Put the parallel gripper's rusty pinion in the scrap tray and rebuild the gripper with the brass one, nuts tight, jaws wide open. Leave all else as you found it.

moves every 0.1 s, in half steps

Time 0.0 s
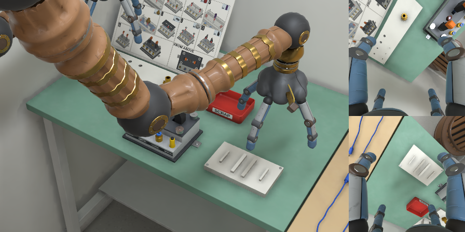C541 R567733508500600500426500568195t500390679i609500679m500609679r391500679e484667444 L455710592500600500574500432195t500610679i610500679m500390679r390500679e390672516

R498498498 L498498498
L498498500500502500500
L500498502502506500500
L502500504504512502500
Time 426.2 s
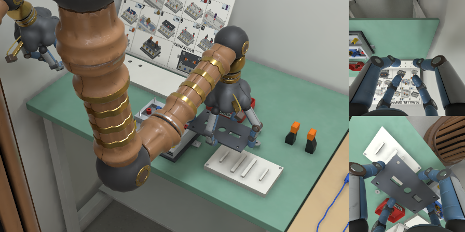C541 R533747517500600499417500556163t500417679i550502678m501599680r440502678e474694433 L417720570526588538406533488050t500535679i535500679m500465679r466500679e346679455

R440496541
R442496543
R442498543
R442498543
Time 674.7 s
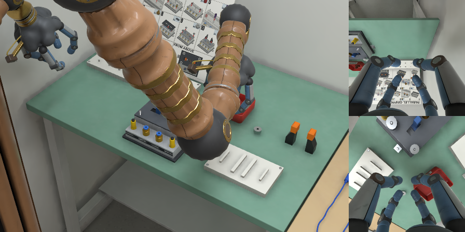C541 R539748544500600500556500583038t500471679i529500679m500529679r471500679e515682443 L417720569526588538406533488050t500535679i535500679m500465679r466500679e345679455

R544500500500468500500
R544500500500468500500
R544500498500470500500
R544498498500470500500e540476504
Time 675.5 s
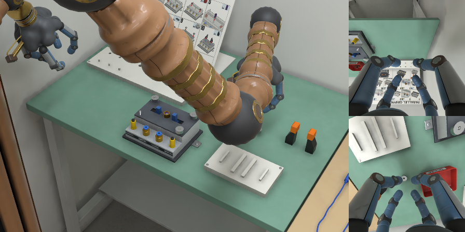C541 R559750544500600500510500600038t500471679i529500679m500529679r471500679e530673445 L417720569526588538406533488050t500535679i535500679m500465679r466500679e345678455

R524542500500468500500
R516550499502474500500
R506550499502480500500
R498540496502486498500
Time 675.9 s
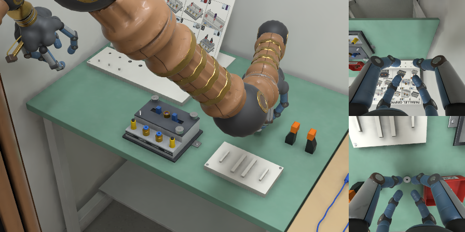C541 R565762545499600500486500599038t500471679i529500679m500529679r471500679e531671448 L417720569526588538406533488050t500535679i535500679m500465679r466500679e345678455

R496526496500490498500
hold
R498500498
hold
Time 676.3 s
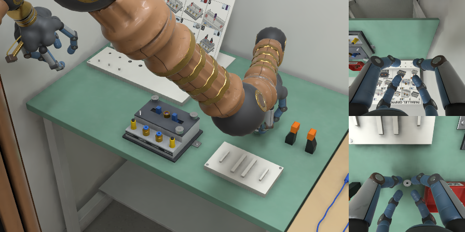C541 R564765544500600499481501598038t500471679i529500679m500529679r471500679e531671449 L417720569526588538406533488050t500535679i535500679m500465679r466500679e345678455

hold
R498500500t500502500i497500500m500497500r502500500
R496504500t500503499i495500498m500495498r504500498
R496508500t500510495i484500492m500484492r515500493
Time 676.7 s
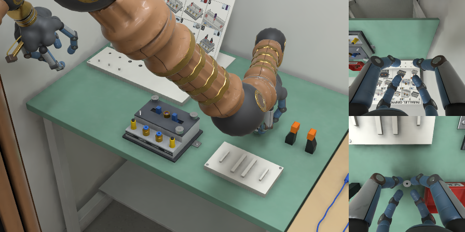C541 R564766544500600499482501598032t500473678i525500678m500525678r474500677e531671449 L417720569526588538406533488050t500535679i535500679m500465679r466500679e345678455

R498514502t500501500i498500500m500498500r501500500
R498516502t500506497i491500496m500491496r509500496
R498514500t500496503i507500504m500507504r494500504
R498512498t500501500i499500500m500499500r501500500
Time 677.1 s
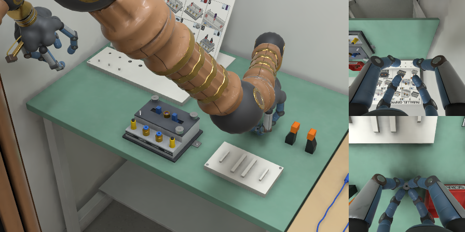C541 R564770545500600499482501598021t500478676i518500675m500518675r480500675e530671450 L417720569526588538406533488050t500535679i535500679m500465679r466500679e345678455

R498508498t500505498i492500497m500493497r507500497
R498504498t500498501i505500502m500505502r496500502
R498500498i507500503
Rt500495503i509500504m500509504r493500504
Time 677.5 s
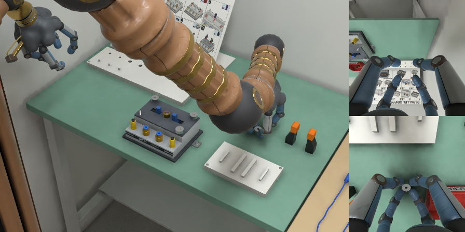C541 R564771544500600500482500598029t500475678i524500678m500524678r475500678e530671451 L417720569526588538406533488050t500535679i535500679m500465679r466500679e345678455

Ri504500502m500504502r497500502
Ri501500500m500501500
Rt500501500r501500500
hold
R500500498r501501499
hold
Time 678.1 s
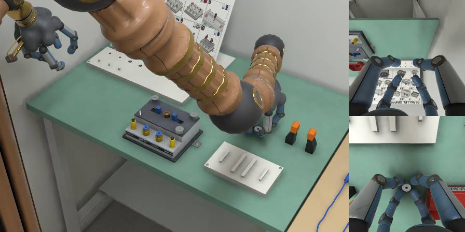C541 R564771544500600500482500598032t500475679i526500679m500526678r475500679e530671451 L417720569526588538406533488050t500535679i535500679m500465679r466500679e345678455

R498498498
Rr499500500
Rt500503500i497500500m500498500r502500500
Rt500505500i495500500m500496500r504499500
Rt500505500i495500500
Rt500505500i495500500m500496500r505500500
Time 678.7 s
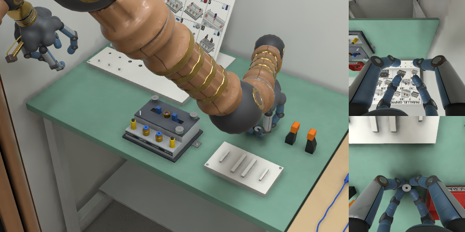C541 R564771544500600499482500598024t500479679i522500679m500523679r478500679e530671450 L417720569526588538406533488050t500535679i535500679m500465679r466500679e345678455

Ri495500500m500496500r504500500
Rm500496500r504500500
Rt500503498i496500498m500496498r504500498
Rt500506496i492500495m500492495r508500495
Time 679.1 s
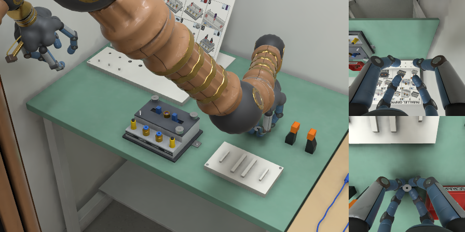C541 R564771544500600500482500598020t500481679i520500679m500521679r480500679e530671451 L417720569526588538406533488050t500535679i535500679m500465679r466500679e345678455

Rt500506496
Rt500506497i491500495r509500495
Rt500505498i493500496m500494497r507500496
Rt500504498i494500497m500495497r506499497
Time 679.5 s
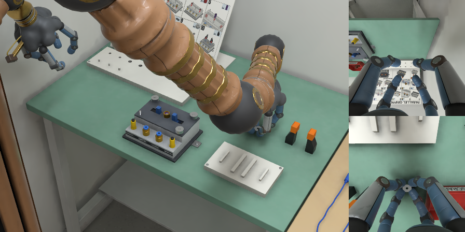C541 R564771544500600500482500598019t500482679i519500678m500520678r480500678e530671451 L417720569526588538406533488050t500535679i535500679m500465679r466500679e345678455

hold
R498496498t500505497i493501496m500493496r508499496
R498488498t500506497i492501495m500492496r509500495
R498478498i491500495
